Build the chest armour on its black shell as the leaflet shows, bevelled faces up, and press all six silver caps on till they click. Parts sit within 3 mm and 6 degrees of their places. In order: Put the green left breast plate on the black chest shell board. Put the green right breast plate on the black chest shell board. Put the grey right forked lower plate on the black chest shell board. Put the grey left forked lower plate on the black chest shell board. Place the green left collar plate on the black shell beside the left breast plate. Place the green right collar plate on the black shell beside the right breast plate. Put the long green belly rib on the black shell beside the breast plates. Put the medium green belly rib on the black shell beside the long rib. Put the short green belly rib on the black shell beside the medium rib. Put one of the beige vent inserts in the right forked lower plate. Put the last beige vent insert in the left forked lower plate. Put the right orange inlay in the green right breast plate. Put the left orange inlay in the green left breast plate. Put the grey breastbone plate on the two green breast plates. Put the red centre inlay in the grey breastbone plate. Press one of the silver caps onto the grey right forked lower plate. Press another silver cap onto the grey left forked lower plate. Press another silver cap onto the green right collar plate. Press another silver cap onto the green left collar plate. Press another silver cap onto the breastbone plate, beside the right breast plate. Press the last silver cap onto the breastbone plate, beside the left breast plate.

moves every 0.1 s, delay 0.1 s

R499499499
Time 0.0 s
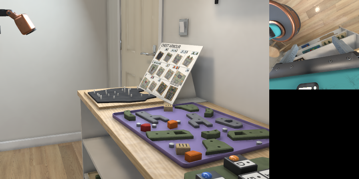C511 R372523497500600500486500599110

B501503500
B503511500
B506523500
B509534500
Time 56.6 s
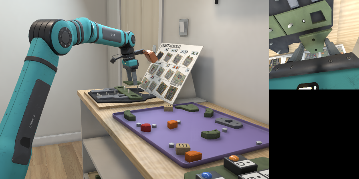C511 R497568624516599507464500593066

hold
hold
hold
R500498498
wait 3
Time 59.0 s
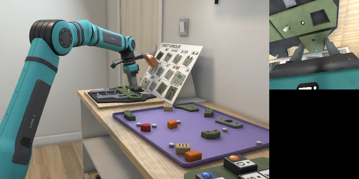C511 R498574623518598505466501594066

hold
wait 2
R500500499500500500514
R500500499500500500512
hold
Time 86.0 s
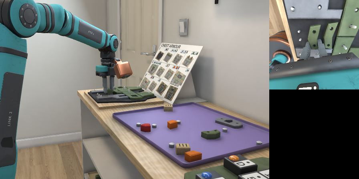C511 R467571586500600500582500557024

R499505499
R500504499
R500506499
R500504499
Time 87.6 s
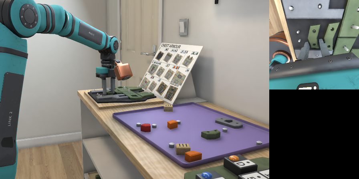C511 R468570585500600500582500557033

R530473458500496500500
R541485444500492500506
R547493435500487500500
R549497433500483499500
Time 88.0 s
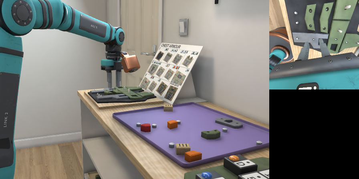C511 R479562571499600500579500562039

R549499432500478499500
R549499432500475499500
R549499433499474499500
R550499432499473499500
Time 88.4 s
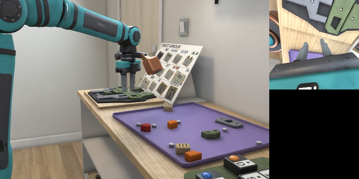C511 R496562547499600501559500581039

R550499432499473499500
R550499432500473499500
R549499432500473499500
R549499432500473499500
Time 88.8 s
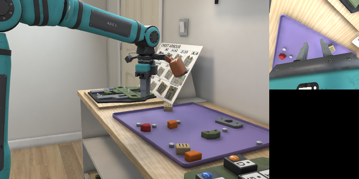C511 R514562524499600501530499595039

R550499432499473499500
R550499432499473499500
R550499432499473499500
R550499432499474499500
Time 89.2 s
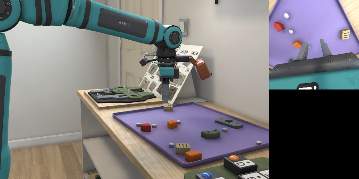C511 R531562501499600501497499600039

R550499432500476499500
R549501434500480499500
R547503437500485499500
R542509444499490499500
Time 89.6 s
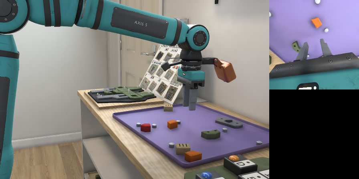C511 R549562478500600501470499595039

R532517456499494499500
R522522470
R511522484
R504516493
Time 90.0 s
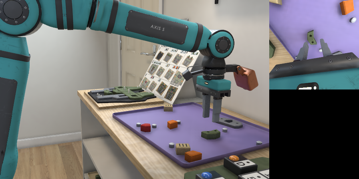C511 R560568463500600501463499593039

R500509498
hold
hold
hold
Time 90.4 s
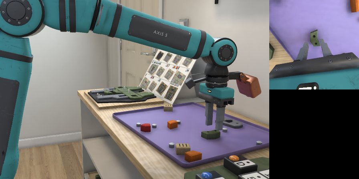C511 R560572462500600500463500593039

hold
hold
hold
R499499501
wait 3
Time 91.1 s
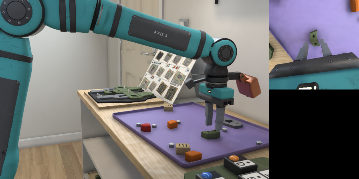C511 R560572462500600500463500593039

R500500498
R500501497
R500505497
R500508497
R500511498
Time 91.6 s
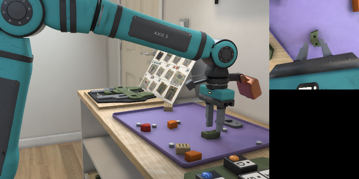C511 R561574462500600500463500593039

R500513499
R499512500
R499510500
hold
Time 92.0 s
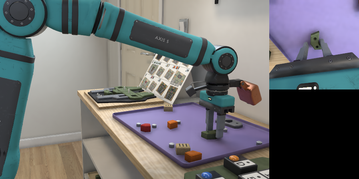C511 R561578461500600500463500593039

R499502500500500500478
hold
hold
hold
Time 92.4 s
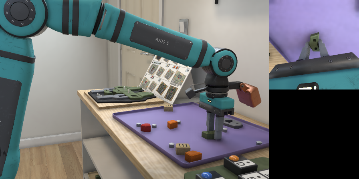C511 R561579461500600500463500593028

R499497500
R499490500
R499480500
R496466503
R490457510500501500500
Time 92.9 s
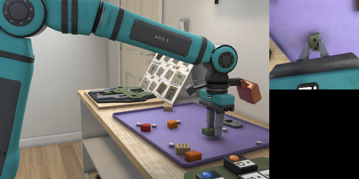C511 R560574462500600500463500593028

R477457526500504500500
R463466542500507501500
R453479554500512500500
R448490559500516500500
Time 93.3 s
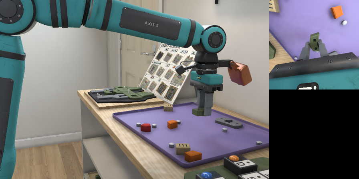C511 R550561474500600500470500596028

R446496561500521500500
R445499562501525501500
R445499562501528501500
R446500562501529501500
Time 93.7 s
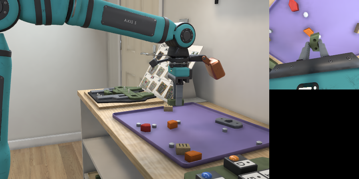C511 R531560496500600500499500600028

R446499562501529500500
R446500562501529500500
R445499562501529500500
R445499561500529501500
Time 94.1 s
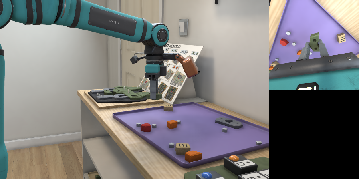C511 R512560518501600500534500594028

R445499561500529501500
R446500561501529501500
R445500562501529501500
R445499562501529501500
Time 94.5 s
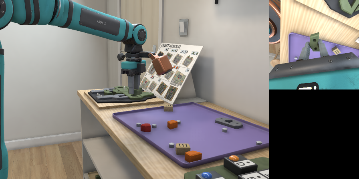C511 R494560540501600500565500576028

R445499562501529501500
R446499562501528501500
R446500562501524501500
R446500561500520501500
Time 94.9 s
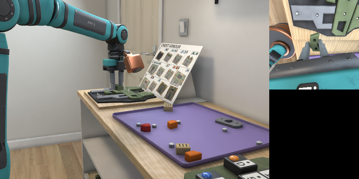C511 R475560562501600500586500550028

R448502559500515501500
R453506554501511501500
R462514543501507501500
R473520531
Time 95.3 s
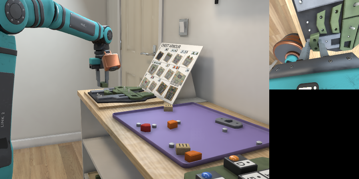C511 R458562581500600500593500537028

R484521517
R493518507
R498510501
R499504500
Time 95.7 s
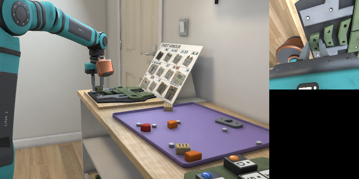C511 R454569585500600500593500536028

hold
hold
R500499499
hold
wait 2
